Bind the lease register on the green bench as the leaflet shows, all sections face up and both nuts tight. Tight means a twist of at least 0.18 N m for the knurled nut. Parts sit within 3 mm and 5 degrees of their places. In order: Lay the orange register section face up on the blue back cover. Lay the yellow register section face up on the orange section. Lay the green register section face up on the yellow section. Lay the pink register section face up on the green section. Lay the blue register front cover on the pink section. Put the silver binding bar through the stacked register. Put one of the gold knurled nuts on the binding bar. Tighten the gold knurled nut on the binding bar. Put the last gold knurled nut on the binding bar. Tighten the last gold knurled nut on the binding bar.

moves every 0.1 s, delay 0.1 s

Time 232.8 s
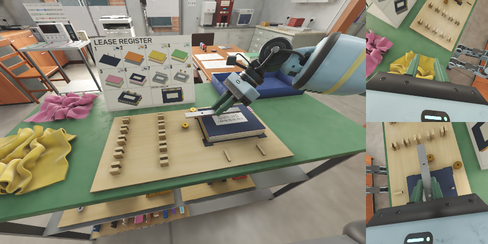C544 R530568333439578489483500599021e615529282 L395539298555579527545500411036e358543221 E493544

R526500534
R520504526501500499500
R511505516
R505505507
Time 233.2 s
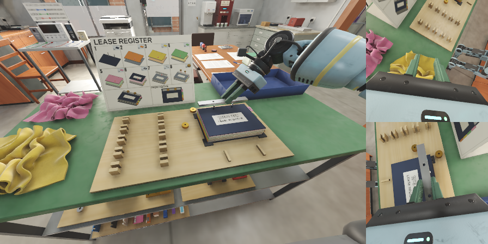C544 R540567347439578488482501598021e610531286 L395538298555579527545500411036e358543221 E493544

hold
hold
R500500500
hold
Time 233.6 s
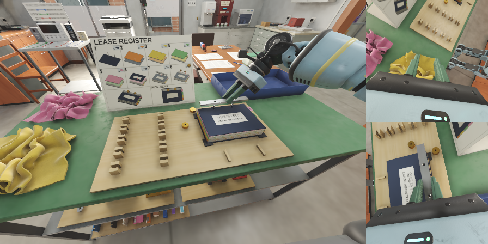C544 R543569350440579489482500598021e609532287 L395538298555579527545500411036e358543221 E493544

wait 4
R500501500
R500502499
R500503499499501501500
R500504499
R501505499
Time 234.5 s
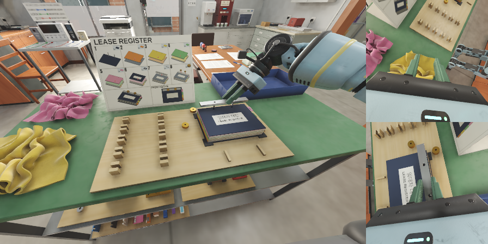C544 R543570350439579489482500598021e610532287 L395538298555579527545500411036e358543221 E493544

R500505499
R500505500
R500505500
R500507500
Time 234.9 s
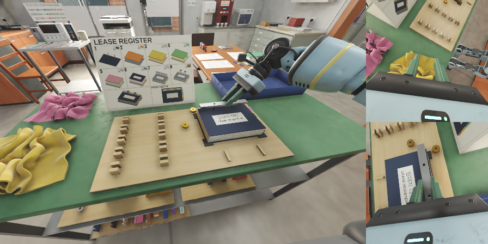C544 R543572350439578489483500599021e610533286 L395538298555579527545500411036e358543221 E493544

R500506500
R500505500
R500505500
R500506500
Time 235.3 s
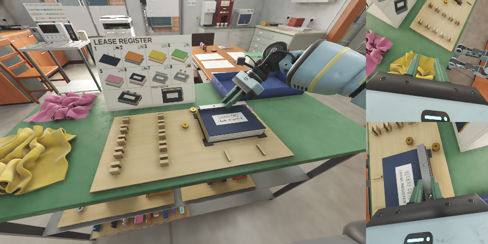C544 R543574350439578489483501598021e610534286 L395538298555579527545500411036e358543221 E493544

R500508500
R500500500
hold
hold
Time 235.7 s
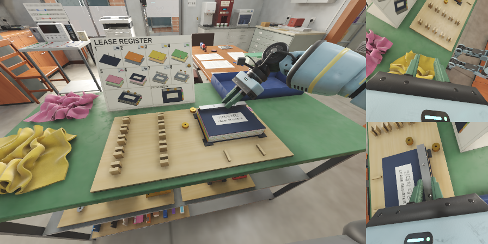C544 R543574350439578489483500598021e611535286 L395538298555579527545500411036e358543221 E493544

hold
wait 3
R500500500
R500501500
R500503500500499500500
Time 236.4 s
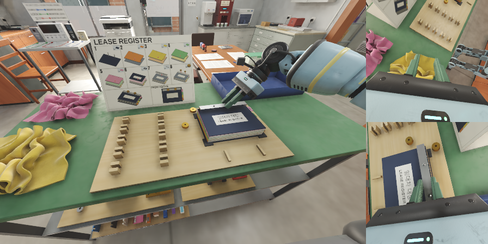C544 R543575350439578489483501598021e610535286 L395538298555579527545500411036e358543221 E493544

R500504500
R500504499
R500503499
R500502499
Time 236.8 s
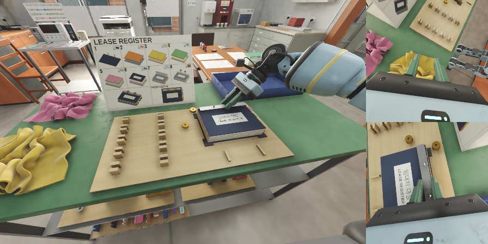C544 R543576350439578488482500598021e610535286 L395538298555579527545500411036e358543221 E493544

hold
hold
R500501499500500500523
hold
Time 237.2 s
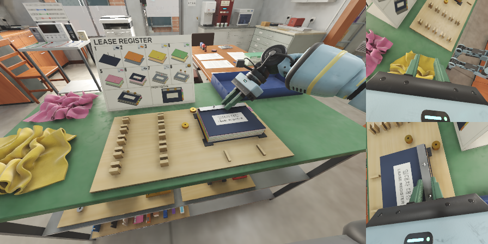C544 R543576350439578489482500598022e611536286 L395538298555579527545500411036e358543221 E493544

hold
hold
R500499500
R500496500
R500491501
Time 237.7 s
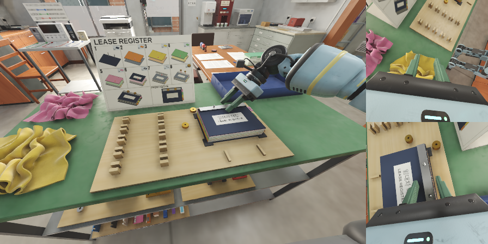C544 R543576349439578489482500598044e611536286 L395538298555579527545500411036e358543221 E493544

R499485501
R495484499499502498500
R489486495499506494500
R480492491498512490500
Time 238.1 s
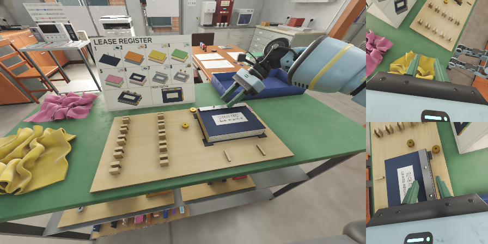C544 R542571349439579489483501599044e610533286 L395538298555579527545500411036e358543221 E493544

R469497487496518485500
R462502484495523482500e480470505
R457504482495525480500
R457505480495526479500
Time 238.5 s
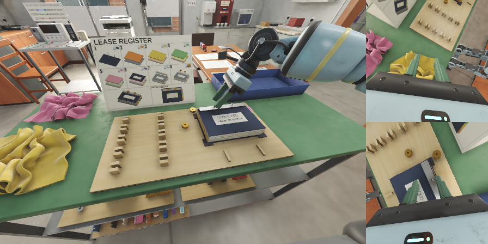C544 R530570344455589498509507599044e605524287 L395538298555579527545500411036e358543221 E493544

R457505479495527478500
R460505481495526480500
R464505483496522482500
R473506486497517487500
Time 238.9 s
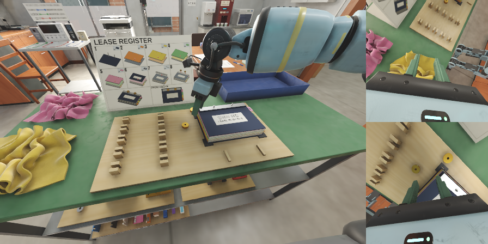C544 R513572336482598503544506590044e584511292 L395539298555579527545500411036e358543221 E493544

R483505491498511492500e469492500
R492504496499506496500e483495499
Re494499500
hold
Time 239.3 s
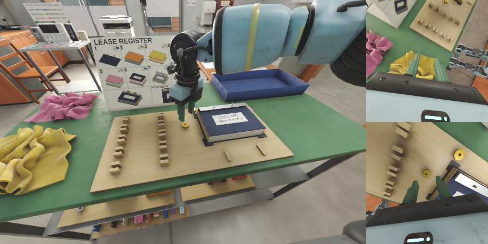C544 R503574331499600500564500577044e569508293 L395539298555579527545500411036e358543221 E493544

hold
hold
hold
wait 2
R500506500
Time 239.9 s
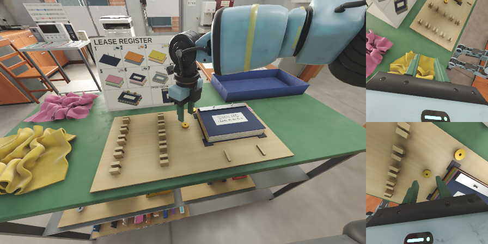C544 R503574331500600500564500577044e569508293 L395539298555579527545500411036e358543221 E493544

R499513500
R499522501
R499527501
R500524500
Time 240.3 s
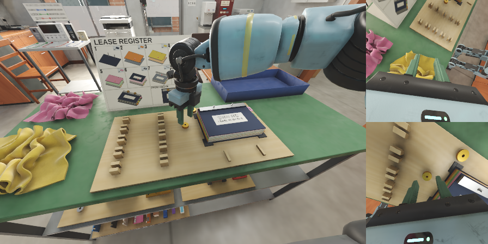C544 R502579331500600500564500577044e569510294 L395539298555579527545500411036e358543221 E493544

R500517500500500500460
R499508500500500500460
R500503500500500500460
hold
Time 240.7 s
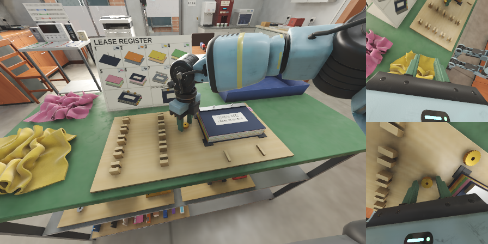C544 R502587331500600500564500577044e568514295 L395539298555579527545500411036e358543221 E493544

hold
R500500500500500500466
hold
hold
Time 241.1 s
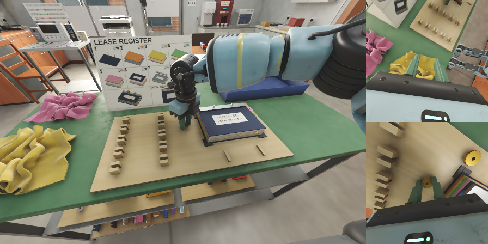C544 R502587331500600500564500577025e568514295 L395539298555579527545500411036e358543221 E493544

R500498500
R500491500
R500483501
R504473503500503500500
R511467506500508500500
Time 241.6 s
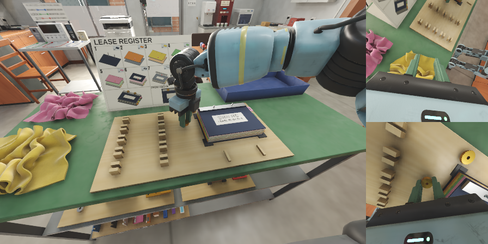C544 R502582332500600500564500576025e568513295 L395539298555579527545500411036e358543221 E493544

R523470513500516500500
R535479519499524500500e517488493
R543487524499529500500e523498496
R546491526500532499500e524506499
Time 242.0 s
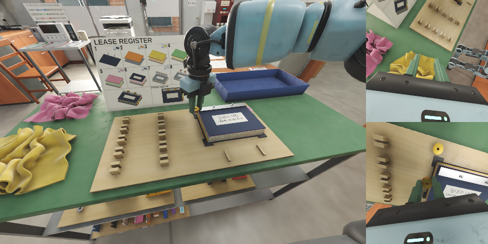C544 R514571338499600500583501555025e574507292 L395539298555579527545500411036e358543221 E493544

R541497522500529499500
R533499518500523499500
R520501511500514499500
R510503506501507500500
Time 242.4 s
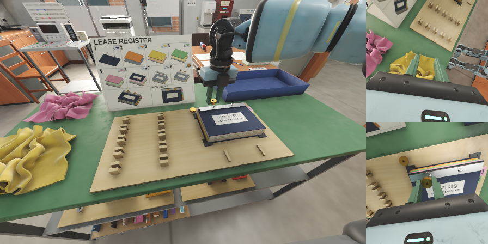C544 R530569347500600499598500519025e583509291 L395538298555579527545500411036e358543221 E493544

R503503502501502500500
hold
hold
hold
hold
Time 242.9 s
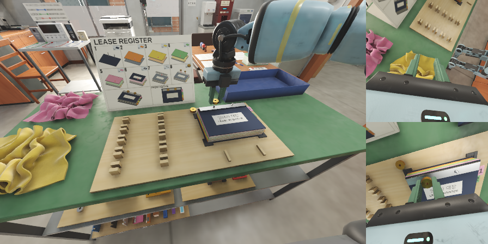C544 R532570348500600500599500516025e584509291 L395538298555579527545500411036e358543221 E493544

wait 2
R500501500
R500503500
R500504500
R500505499
R500505499
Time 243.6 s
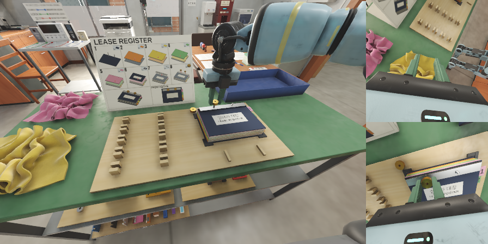C544 R532571348500600500599500516025e584510291 L395538298555579527545500411036e358543221 E493544

R500506500
R500506500
R500505500
R500503500
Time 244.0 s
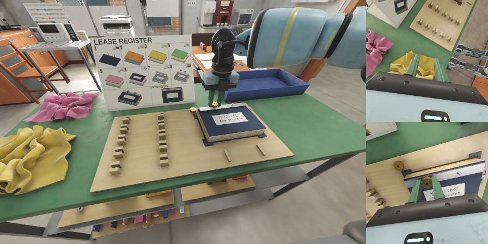C544 R532574348500600500599500516025e584511292 L395538298555579527545500411036e358543221 E493544

R500500500
hold
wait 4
R500500500500523500500
R500500500500546500500
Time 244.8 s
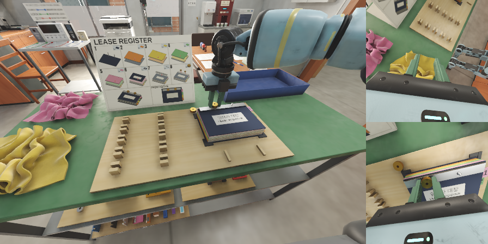C544 R532574348500600500599500512025e584511292 L395538298555579527545500411036e358543221 E493544

R500500500500554499500
R500500500500553499500e495490496
R500500500500553499500
R500500500500552499500
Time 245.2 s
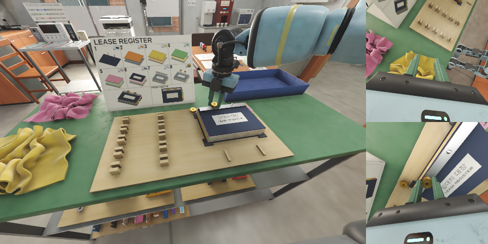C544 R532574348500600500584501446025e583508291 L395538298555579527545500411036e358543221 E493544

R500500500500552499500e498498499
R500500500499552499500
R500500500499552499500e499502501
R500500500500551499515
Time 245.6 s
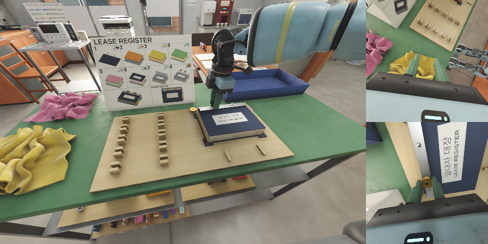C544 R532574348500600500511500401025e582506290 L395538297555579527545500411036e358543221 E493544

R500500500500536500512
R500500500499516500500
hold
hold
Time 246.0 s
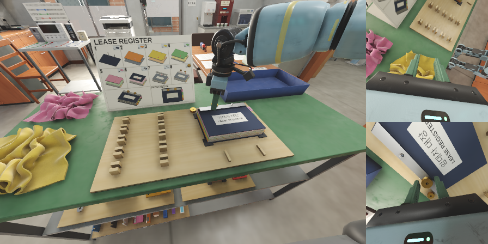C544 R532574348500600500469500405037e581506290 L395538298555579527545500411036e358543221 E493544

hold
R499500499500475500500e511517505
R500500499500450500500
R502501501500441501500
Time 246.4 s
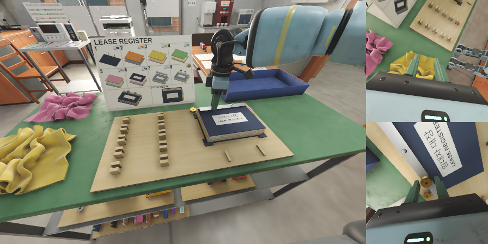C544 R531574348500600500483500401037e583509291 L395539298555579527545500411036e358543221 E493544

R500500500500440501500
R500500500500440501500
R500500500500440500500
R500500500501441500500
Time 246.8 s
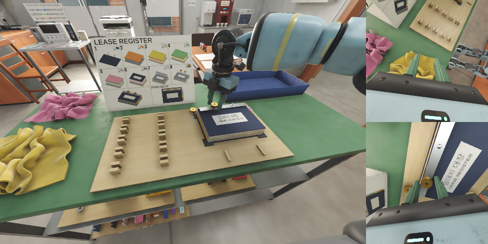C544 R532574348500600499566500425037e586515293 L395539298555579527545500411036e358543221 E493544

R499500500500441501500
R500500500500440501500
R500500500500440500500
R500500500500441500500e501505501
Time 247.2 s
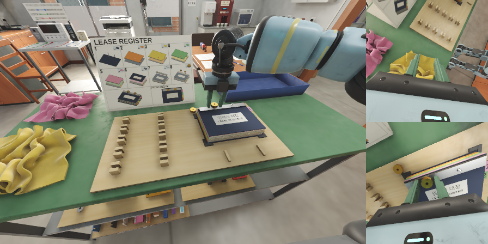C544 R532574348500600500599500516037e587519294 L395539298555579527545500411036e358543221 E493544

R500500500500440500500
R500500500500440501500
R500500500500441501500e500504502
R500500500500443500500
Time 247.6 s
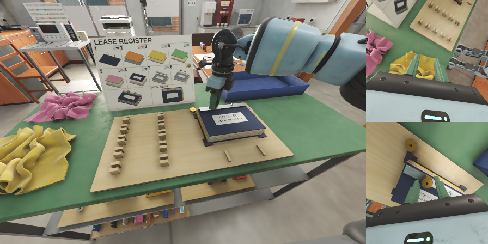C544 R532574348500600500559500581037e588521294 L395539298555579527545500411036e358543221 E493544

R500500500500444500500e499501501
R500501500500444500500
R500500500500442501500e501501500
R500500500499441501500
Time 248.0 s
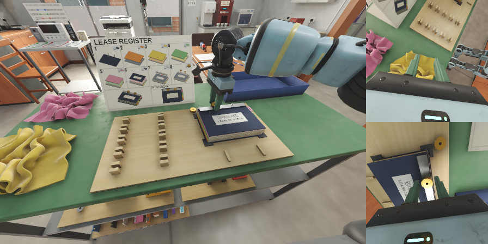C544 R532574348500600500477500597037e588522295 L395539298555579527545500411036e358543221 E493544

R500500500500440500500
R500500500500440500500
R500500500500440500500
R500500501500440500500e499502501
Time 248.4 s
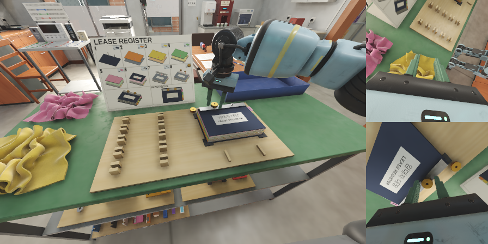C544 R532574348500600500406500533037e588524295 L395538297555579527545500411036e358543221 E493544

R500500500500442500463
R500500500500461500500
R500501500500484500500
hold
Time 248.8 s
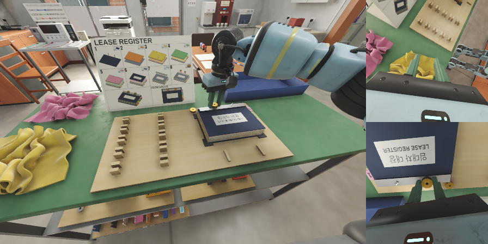C544 R532575348500600500406500466027e588526295 L395539298555579527545500411036e358543221 E493544

hold
hold
R500500500500525500500
R500501500500550500500
R500501500500558500500e498494500
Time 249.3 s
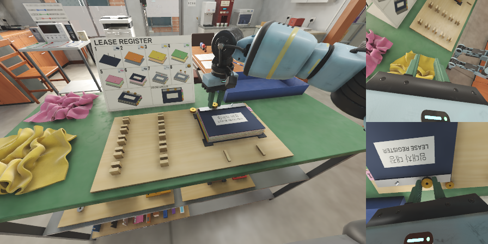C544 R532575348500600500402500479027e588526295 L395539298555579527545500411036e358543221 E493544

R500501500500558500500
R500501500500559500500
R500501500500559500500
R500501500500559500500e499494499
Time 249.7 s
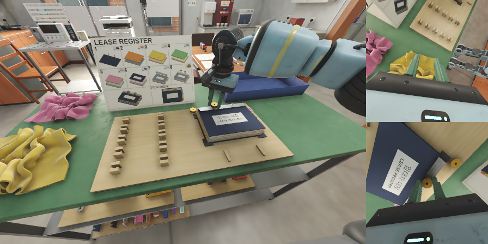C544 R532575348500600500421500561027e588524295 L395539298555579527545500411036e358543221 E493544

R500501500500559500500
R500501500500559499500
R500501500500559499500
R500501500500559500500e498493499
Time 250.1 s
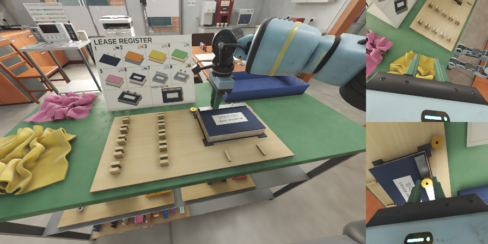C544 R532574348500600500498500600027e588521294 L395538298555579527545500411036e358543221 E493544

R500501500500559500500
R500501500500559499500
R500501500500559499500
R500501500500559500500e498492498
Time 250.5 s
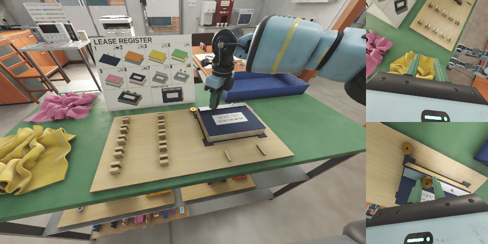C544 R532574348500600500576500565027e587519294 L395538297555579527545500411036e358543221 E493544

R500501500500559500500
R500501500500559499500
R500501500500559499500
R500501500500559499500
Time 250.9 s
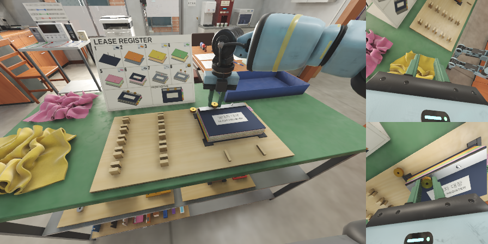C544 R532574348500600500600500493027e586516293 L395538297555579527545500411036e358543221 E493544

R500501500500559499500e496490497
R500501500499559499500
R500501500499559499500
R500501500500558499500
